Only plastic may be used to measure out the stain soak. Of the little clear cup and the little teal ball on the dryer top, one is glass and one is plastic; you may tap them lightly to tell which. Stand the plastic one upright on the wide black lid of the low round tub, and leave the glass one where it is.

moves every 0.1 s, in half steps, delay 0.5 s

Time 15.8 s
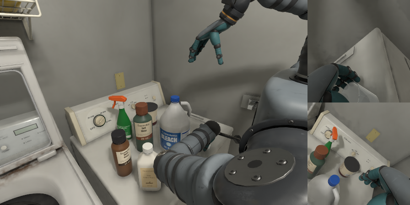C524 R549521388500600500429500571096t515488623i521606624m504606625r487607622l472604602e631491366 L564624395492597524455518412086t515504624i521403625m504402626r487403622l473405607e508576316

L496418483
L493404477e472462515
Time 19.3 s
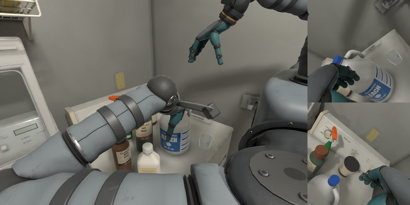C524 R549522388499600500430500572096t515488623i521606624m504606625r487607622l472604602e631492367 L516568350493597524456518412088t515505624i521402625m504402626r487401621l473403606e460541273

R510530530498522508500e507502497
R513536532498524508500e506502494
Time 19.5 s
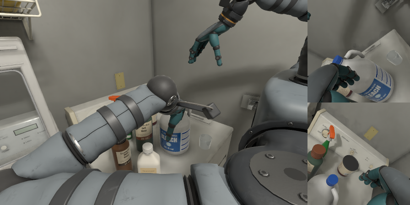C524 R549524390498600499433499575096t515488623i521606624m504606625r487607622l472604602e632492366 L516568350493597524456518412088t515505624i521402625m504402626r487401621l473403606e460541273

R517540534496524510500e507502493
R520542533494526510500e509502494
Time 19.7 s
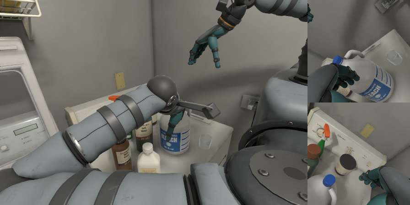C524 R549525392497600499437499577096t515488623i521606624m504606625r487607622l472604602e632492366 L516568350493597524456518412088t515505624i521402625m504402626r487401621l473403606e460541273

R522546533494526510500e509504494
R526552530494526510500e510504492
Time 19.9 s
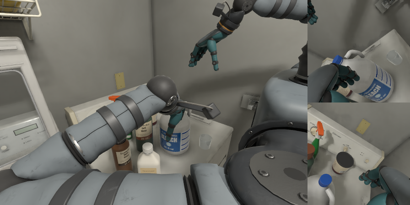C524 R550529397493600497445499583096t515488623i521606624m504606625r487607622l472604602e633493365 L516568350493597524456518412088t515505624i521402625m504402626r487401621l473403606e460541273

R530554528493528512500e511506493
R531556522492528514500e514508492
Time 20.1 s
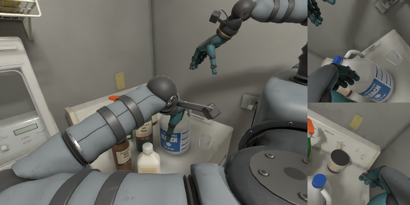C524 R552534401489599496453498588096t515488623i521606624m504606625r487607622l472604602e635493364 L516568350493597524456518412088t515505624i521402625m504402626r487401621l473403606e460542273

R533560515491526515500e512508491
R535562512491524515500e514510492
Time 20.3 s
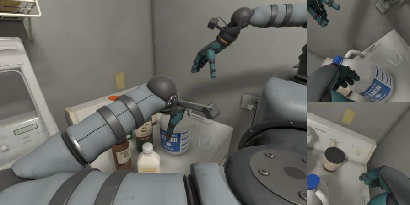C524 R554539405485599495462499592096t515488623i521606624m504606625r487607622l472604602e636494363 L516568350493597524456518412088t515505624i521402625m504402626r487401621l473403606e460542273

R537564509492524514500
R537564504494520510500
